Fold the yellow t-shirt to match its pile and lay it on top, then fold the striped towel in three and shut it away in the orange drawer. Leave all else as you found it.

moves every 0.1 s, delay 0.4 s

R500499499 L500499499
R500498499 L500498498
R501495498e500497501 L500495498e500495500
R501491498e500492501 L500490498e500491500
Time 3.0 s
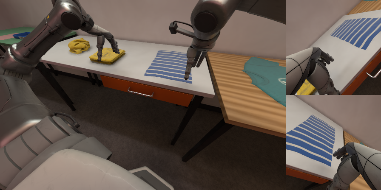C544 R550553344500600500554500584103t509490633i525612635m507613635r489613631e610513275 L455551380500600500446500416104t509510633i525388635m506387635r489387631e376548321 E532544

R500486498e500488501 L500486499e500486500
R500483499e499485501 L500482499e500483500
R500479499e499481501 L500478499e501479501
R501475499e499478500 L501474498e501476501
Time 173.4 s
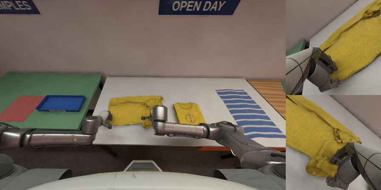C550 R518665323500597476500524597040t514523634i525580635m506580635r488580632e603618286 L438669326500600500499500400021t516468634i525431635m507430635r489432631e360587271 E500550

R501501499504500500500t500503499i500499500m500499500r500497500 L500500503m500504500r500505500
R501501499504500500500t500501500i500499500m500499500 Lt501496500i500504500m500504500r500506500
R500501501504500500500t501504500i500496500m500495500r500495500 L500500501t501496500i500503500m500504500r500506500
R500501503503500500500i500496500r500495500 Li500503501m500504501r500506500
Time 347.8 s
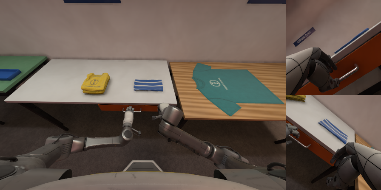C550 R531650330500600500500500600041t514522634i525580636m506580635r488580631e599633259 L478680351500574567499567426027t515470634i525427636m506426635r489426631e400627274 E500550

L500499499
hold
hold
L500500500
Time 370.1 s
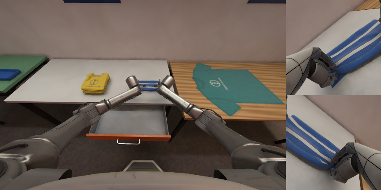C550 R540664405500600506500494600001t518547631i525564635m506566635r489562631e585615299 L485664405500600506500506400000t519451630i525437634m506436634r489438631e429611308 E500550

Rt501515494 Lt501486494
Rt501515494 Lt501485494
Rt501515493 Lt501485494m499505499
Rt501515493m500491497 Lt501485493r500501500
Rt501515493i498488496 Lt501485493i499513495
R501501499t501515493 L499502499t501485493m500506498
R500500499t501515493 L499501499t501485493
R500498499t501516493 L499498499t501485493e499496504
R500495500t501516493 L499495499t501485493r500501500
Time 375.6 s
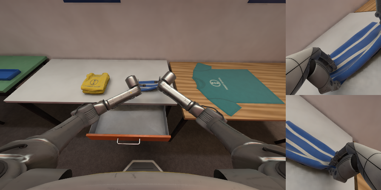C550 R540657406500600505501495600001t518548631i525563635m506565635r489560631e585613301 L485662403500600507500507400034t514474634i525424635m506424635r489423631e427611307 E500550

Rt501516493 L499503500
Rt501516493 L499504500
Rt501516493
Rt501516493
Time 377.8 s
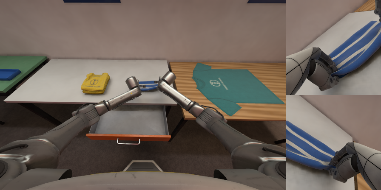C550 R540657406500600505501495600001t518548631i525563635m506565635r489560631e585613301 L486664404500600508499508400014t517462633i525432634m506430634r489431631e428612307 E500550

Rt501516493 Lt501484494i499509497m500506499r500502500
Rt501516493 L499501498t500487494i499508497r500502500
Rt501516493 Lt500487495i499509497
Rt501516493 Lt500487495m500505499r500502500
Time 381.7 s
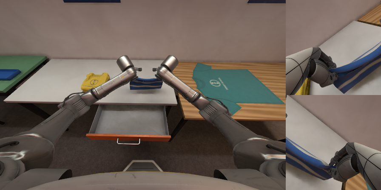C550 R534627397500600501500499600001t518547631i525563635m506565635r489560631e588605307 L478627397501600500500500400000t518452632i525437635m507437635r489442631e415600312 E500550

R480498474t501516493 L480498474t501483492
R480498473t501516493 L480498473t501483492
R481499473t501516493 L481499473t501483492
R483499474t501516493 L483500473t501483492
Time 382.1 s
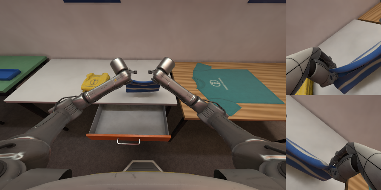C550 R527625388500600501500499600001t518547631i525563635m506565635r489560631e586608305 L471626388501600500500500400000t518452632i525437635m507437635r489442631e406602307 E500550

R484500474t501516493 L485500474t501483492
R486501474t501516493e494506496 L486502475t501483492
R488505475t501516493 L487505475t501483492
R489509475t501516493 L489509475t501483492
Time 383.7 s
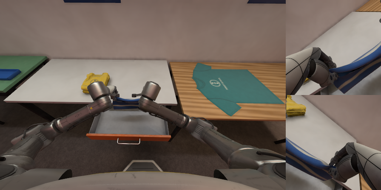C550 R506635354501600500500500600001t518548631i525563635m506565635r489560631e577624293 L451635354501600500500500400000t518452632i525437635m507437635r489442631e382611278 E500550

Rt501516493 Lt501483492
R502499499t501516493 Lt501483492
Rt501516493 Lt501483492
Rt501516493 Lt501483492
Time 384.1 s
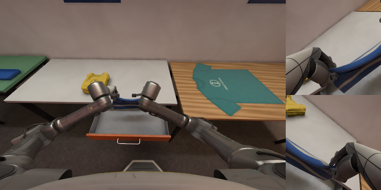C550 R506635354501600500500500600001t518548631i525563635m506565635r489560631e577623292 L451635354501600500500500400000t518452632i525437635m507437635r489442631e382611278 E500550

Rt501516493 Lt501483492
Rt501516493 Lt501483492
Rt501516493 Lt501483492
Rt501516493 Lt501483492
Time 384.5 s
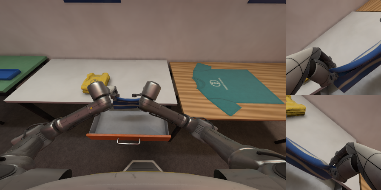C550 R507635354501600500500500600001t518548631i525563635m506565635r489560631e577623292 L451635354501600500500500400000t518452632i525437635m507437635r489442631e382611278 E500550

R501502499t501516493 L501501499t501483492
R501505499502500501500t501516493 L501504499502500501500t501483492
R501509499504500501500t501516493 L501509499504500501500t501483492
R500513499505500500500t501516493 L501512499505500500500t501483492
R501517499506500500500t501516493e508504491 L501516499506500500500t501483492
R501520499507500500500t501516493e510505489 L501519500507500500500t501483492
R501522500507500501500t501516493m500491497e509506487 L501520501508500501500t501483492
R501522500507500501500t501516493e507506487 L501520501508500501500t501483492
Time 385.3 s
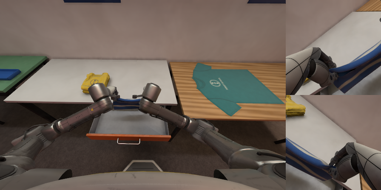C550 R507637354500600503500497600001t518548631i525563635m506565635r489560631e578624291 L451638354500600502500502400000t518452632i525437635m507437635r489442631e382613276 E500550

R501521501507500501500t501516493 L501521501507500500500t501483492
R501521501507500500500t501516493 L501521501507500500500t501483492
R501521502507500500500t501517493 L501521502507500500500t501483492
R501522502507500500500t501517493 L501521503507500500500t501483492
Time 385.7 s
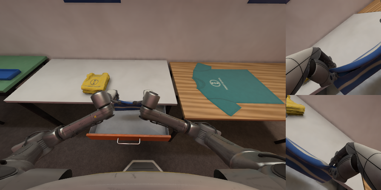C550 R507645355500599512500488599001t518548631i525564635m506565635r489560631e582627286 L451645355500599512500512401000t518452632i525437635m507437635r489442631e383617270 E500550

R501521502507500501500t501517493 L500521504507500500500t501483492
R501521502507500501500t501517493i498487495r500499500e503503492 L500521503507500500500t501483492
R501520501505500500500t501516493 L501519502505500500500t501483492
R501517501503500500500t501517492 L501517501503500499500t501483492e504505494
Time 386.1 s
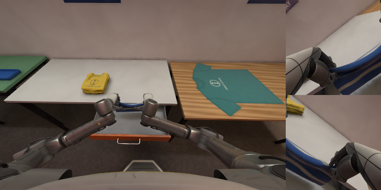C550 R507654356500598521500479598001t518548631i525564635m507565636r489560631e584629281 L451654356499598521500521402000t518452632i525437635m507437635r489442631e385621264 E500550

R500513500t501517492i498486495m500490496 L501513501t501483492e502502498
R500509500t501517492 L500510500t501483492
R501505500t501516493 L500505499t501483492
Rt501517493m499490496 Lt501483492
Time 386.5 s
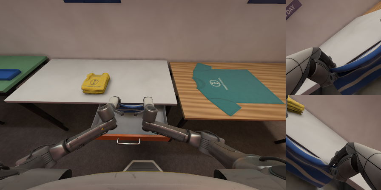C550 R507662358500596529500471596000t518548632i525564635m507566636r489559632e585631277 L451662358499596529500529404000t518452632i525437635m507437635r489442631e388626258 E500550

Rt501517493 Lt501483492
Rt501517492 Lt501483492
Rt501517492r500499500 Lt501483492
Rt501517492 Lt501483492
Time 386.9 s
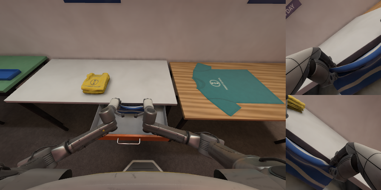C550 R507668358500595531500469595000t518548632i525564635m507565636r489559631e584632276 L451668359500595531500531405000t518452632i525437635m507437635r489442631e389626257 E500550

Rt501517492 Lt501483492
Rt501517492 Lt501483492
R500501499t501517492 L501501499t501483492
R500503499t501517492 L501503498t501483492
R501505498t501517492 L501506497t501483492
R501506497t501517492 L500507495t501483492
R501507493t501517492 L500507491500501500500t501483492
R500507488498500500500t501517492 L501506488499501500500t501483492
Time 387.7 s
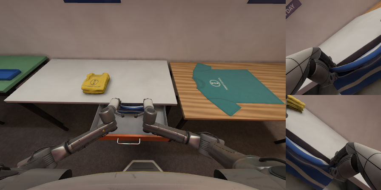C550 R507668358500595531500469595000t518548632i525564635m506565636r489558631e584632276 L451668359500595531500531405000t518452632i525437635m507437635r489442631e389626257 E500550

R500506486497500500500t501517492 L501506486497500500500t501483492
R500506485497500500500t501517492 L501506486496500500500t501483492
R501507486496500500500t501517492e502501496 L500506486496500501500t501483492
R501507486496500500500t501517492e502501498 L500506487496500501500t501483492
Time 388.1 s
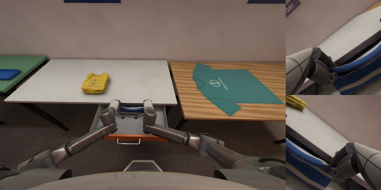C550 R507671357500595530500470595000t518548632i525564635m506565636r489558631e584633274 L451671357500595530500530405000t518452632i525437635m507437635r489442631e389627255 E500550

R500506487496500500500t501517492 L500507487496500500500t501483492
R500507487495500500500t501517492 L501507487495500500500t501483492
R501507487495500500500t501517492 L501507487495500500500t501483492
R501508487496500500500t501517492 L501508487496500500500t501483492
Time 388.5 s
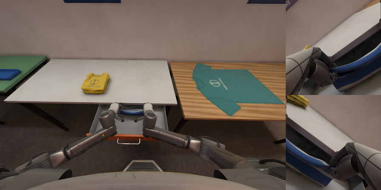C550 R507674351500597526500474597000t518548632i525564635m506565636r489558631e585634271 L451674351500597526499526403000t518452632i525437635m507437635r489442631e388628252 E500550

R500508488496500500500t501517492 L500508487496500500500t501483492e498498497
R500508488496500500500t501517492 L500508487496500500500t501483492e497498498
R500508488496500500500t501517492 L500508488496500500500t501483492e498499499
R501509488495500500500t501517492 L501509489495500500500t501483492
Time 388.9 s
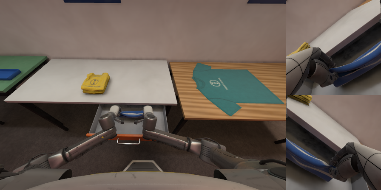C550 R507677346500598519500481598000t518548632i525564635m506565636r489558631e585635269 L451678346500598519499519402000t518452632i525437635m507437635r489442631e388628250 E500550

R501509488495500500500t501518492 L501508489495500500500t501483492
R501509488495500500500t501518492 L501509488495500500500t501483492
R500509489495500500500t501518492 L501509488495500500500t501483492
R500509489495500500500t501518492 L500509489495500500500t501483492
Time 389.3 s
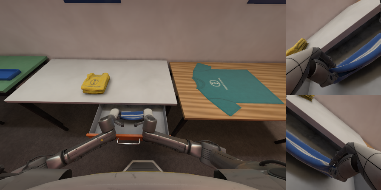C550 R507681341500599514500486599000t518548632i525564635m506565636r489558631e585636267 L451682341500599514499514401000t518452632i525437635m507437635r489442631e387627248 E500550

R500509490496500500500t501518492 L500509490496500500500t501483492
R500508491497500500500t501518492 L500508491497500501500t501483492m500506497
R501506492497500500500t501518492e501499500 L501506493497500501500t501483492
R501504494t501518492 L501504495498500500500t501483492
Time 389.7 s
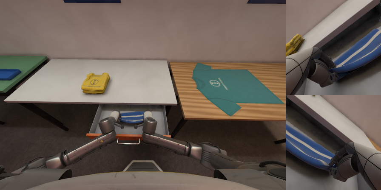C550 R507685336500600507500493600000t518548632i525564635m506565636r489558631e584637265 L451685337500600507499507400000t518452632i525437635m507437635r489442631e387627247 E500550

R501502497499500500500t501518492 L501502497t501483493m499506498
Rt501518492 Lt501483493
Rt501518492 Lt501483493
Rt501518492 Lt501483492
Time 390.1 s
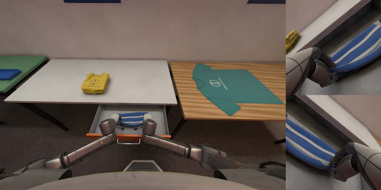C550 R507689332500600501501499600000t518548632i525564635m506565636r489558631e584637263 L451690332499600501499501400000t518452632i525437635m507437634r489442631e387628247 E500550

Rt501518492 Lt501483492
R500501499t501518492 L500500499t501483492
R500503498500500501500t501518492 L500502498t501483492
R500504498t501518492 L500503498499500500500t501483492
R501504498t501518492 L501504498t501483492
Rt501518492 Lt501483492
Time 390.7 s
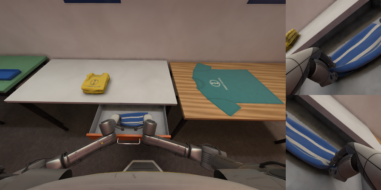C550 R507690331500600500501500600000t518548632i525564635m506565636r489558631e584637263 L451690332500600501499501400000t518452632i525437635m506437635r489442631e387628246 E500550

R500501499t501518492 Lt501483492
Rt501518492 L500499499t501483492
Rt501518492 Lt501483492
Rt501518492 Lt501483492
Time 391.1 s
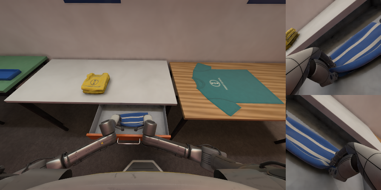C550 R506692331500600500501500600000t518548632i525564635m506565636r489558631e584638263 L451692331500600500499500400000t518452632i525437635m506437635r489442631e387628246 E500550

Rt501518492 Lt501483492
Rt501518492i498486495 Lt501483492
R501499498t501514494i498487496m500491496r500501500 L500500498t501486494i498512496
R501499497t500503499i499493498m500494498r500503500 L500500496t499497499i499507498m500503499r500497500
R500499495t498491502i500500499m500500499r500507500 L501499495t498510502i499499500m500498500r500493500
R500499495i500499500m500498499r500504500 L501499495t498509502i499500500m501500500r500496500
R500500495t498488501i500503500m500502499r500505500 L500499495t498513502i500496500m501496500r500495500
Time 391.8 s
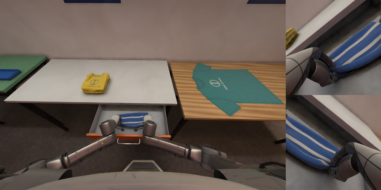C550 R506692331499600500501500600000t518548632i525564635m506565636r489558631e584638262 L451692331500600500499500400000t518452632i525437635m506437635r489442631e387628246 E500550

R501500495t499495501i500501501m501500500r500501500 L500499495t499506501i500499500m500499500r500499500
R501499495t499495500i500504500m500504500r500504500 L501499495t499505500i500496500m500496500r500496500
R501499495t500499500i500501500m500501500r500502500 L501499495t500501500i500499500m500499500r500498500
R501500495t499497500i500504500m500504500r500505500 L501499495t499503500i500496500m500496500r500495500
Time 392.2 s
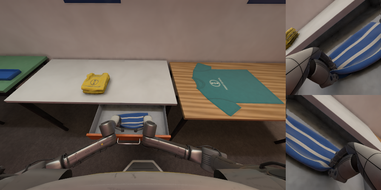C550 R506692330499600500501500600005t517541634i525563635m506564635r489563631e584638261 L451692330500600500499500400005t517459633i525437635m506437635r489437631e387628245 E500550

R500500495t499494500i500507500m500506500r500507500 L500499496t499506500i500493500m500494500r500493500
R500499497t499491500i500509500m500509500r500509500 L500499497t499508500i500491500m500491500r500491500
Ri500507500
hold
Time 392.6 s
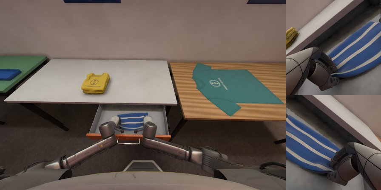C550 R506692328499600500501500600015t516534634i525566635m506566635r489566631e585638260 L451692328500600500499500400016t516466634i525434635m507433635r489433631e387628243 E500550

Rt500499500
hold
R501499499499500500500 L501499499
R501498498498500500500 L501499498498500500500t500501500e498499506
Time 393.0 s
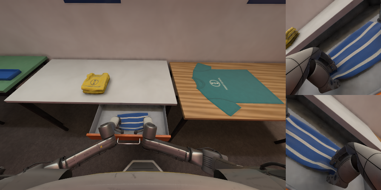C550 R506692327499600500501500600031t515527634i525574635m507574635r488575631e585638259 L451692327500600500499500400031t515473634i525426635m507425635r489425631e387628242 E500550

R501498497496500500500i500501500m500501500r500501500 L501499497496499500500i500499500e497498508
R501498496495500500500 L501498496495499500500
R501498495493500500500t500499500 L500498495493500500500t500501500m500499500r500499500
R501497494492500500500 L501497494492500500500
R500497493491499500500e499497509 L501497494492500500500
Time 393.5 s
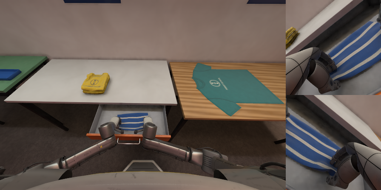C550 R506692326500600499501501600033t514526634i525575635m507575635r488576631e585638260 L451692327500600499499499400033t515474634i525425635m507424635r489424631e386628243 E500550

R500497493491500500500 L500497493491500500500
R501498493491500500500 L500498493491500500500
R500497494492500500500 L501497493491500500500
R500492494494500499500 L501492494494500501500
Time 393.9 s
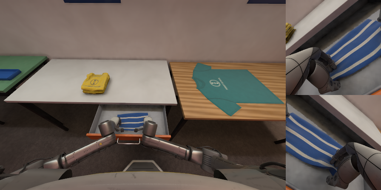C550 R507691324499599489501511599035t514525634i525576635m507576635r488577631e584638261 L451691324500599489500489401035t514475634i525424635m507423635r489423631e385627246 E500550

R500486495 L501485495497500501500
R501482497500500500500 L501481497500500500500
R501480498502500500500 L500480498502500500500
R501479499504500500500 L500479499503500500500
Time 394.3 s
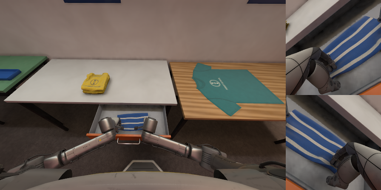C550 R507691321499597477500523597035t514525634i525576635m507576635r488577631e584638263 L451691321500597477500477403035t514475634i525424635m507423635r489423631e385626250 E500550

R500479501505500500500 L500479501505500500500
R501480502505500500500e503497506 L501480502505500500500e495496501
R500480502505499500500 L501481502505500500500e495496502
R500481501505500500500 L501480501505500500500
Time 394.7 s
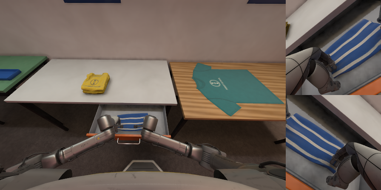C550 R507684320500597476501524597035t514525634i525576635m507576635r488577631e584637264 L451684320500597476500476403035t514475634i525424635m507423635r489423631e383624250 E500550

R501481501505500500500 L500480500506500500500
R500480500505500500500 L500480500505500500500
R501480500505500500500 L501480500505500501500
R500480500505500500500 L501480500505500500500
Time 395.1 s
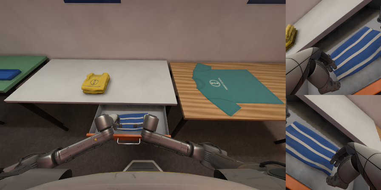C550 R507675321500599483500517599035t514525634i525576635m507576635r488577631e585637265 L451676321500599483500483401035t514475634i525424635m507423635r489423631e381623250 E500550

R501480500505500500500 L501480500505500500500
R500481499505500500500 L501481500505500500500
R500483499505500500500e501497506 L501483499505500500500
R501487499504500499500 L500487499
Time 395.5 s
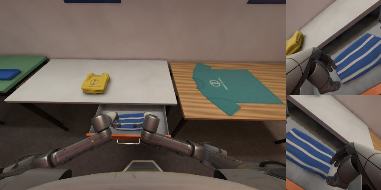C550 R507667322500600490500510600035t514525634i525576635m507576635r488577631e585636266 L451667322500600491500491400035t514475634i525424635m507423635r489423631e380622249 E500550

R501491499 L501490499502500501500
R501495499501500500500 L501495499
L501498499501500500500
hold
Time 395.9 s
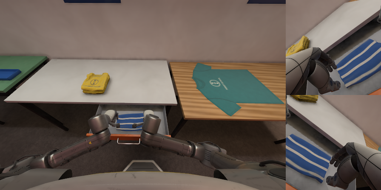C550 R506660322499600498500502600035t514525634i525576635m507576635r488577631e585636267 L451660322500600498500498400035t514475634i525424635m507423635r489423631e379622248 E500550

hold
R502499499 L501499495501500500500
R504498499i500501500m500501500r500501500 L502499490502500500500t500499500i500499500r500501500e497499493
R507498499 L504499484504501500500i500500501m500501500
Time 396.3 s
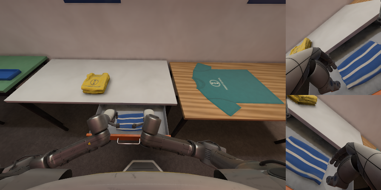C550 R507657322500600500500500600035t514525634i525576635m507576635r488577631e585636268 L451658322500600500500500400035t514475634i525424635m507423635r489423631e379622248 E500550

R509497499t500499500 L505499479506501500500i500501500
R512497499 L506500475507500500500
R513496500i500501500m500501500r500501500 L507501473507500500500m500501500r500501500
R514496500t500499500 L509501473508500501500e504505471
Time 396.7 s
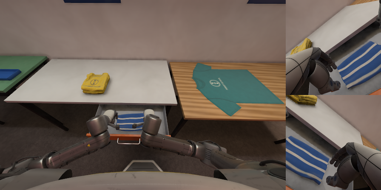C550 R507657322500600500500500600035t514525634i525577635m507577635r488577632e585635267 L452658321500600501500501400035t514475634i525424635m507423635r489423631e379621246 E500550

R514496500t500499500m500501500 L510500474508500500500t500499500i500501500e504503473
R514496500 L510500475508500500500t500496499
R515496500t500499500i500501500m500501500r500501500 L510501476508500500500t500499500m500501500
R515496499500499500500t500499500 L511503477509500500500t500497499i500501500
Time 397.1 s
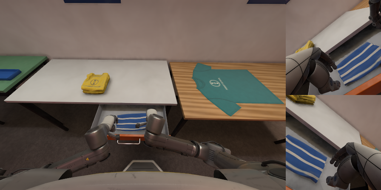C550 R512656323500600500500500600037t514524634i525578636m507578635r488578632e589635266 L454658312500599511500511401033t514474634i525425635m507424635r489424631e379623235 E500550

R516496499500497500500t500499500i500501500m500501500 L512505477511500500500t500501500r500501500
R516496500500497500500t500499500 L513509476512500500500e506499472
R516496500500497500500t500499500i500501500m500501500r500501500 L514513476512500500500
R516496500500497500500t500499500e520490499 L515517478512501500500
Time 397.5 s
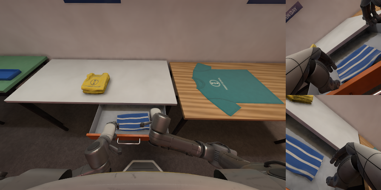C550 R517655323500600500500500600039t514523634i525578636m507579635r488579632e594633265 L457658302500597522500522403030t515472634i525425635m507425635r489424631e381624223 E500550

R517495500500497500500t500499500i500501500m500501500 L516519479513501499500
R518495500500496500500t500499500 L516520482513500499500t500496500i500502500m500501500
R519495499500496500500t500498500i500501500m500501500r500501500 L515521486512500500500t500500501i500500501
R520495500500496500500 L515521491510501500500t500495500i500503500m500501500
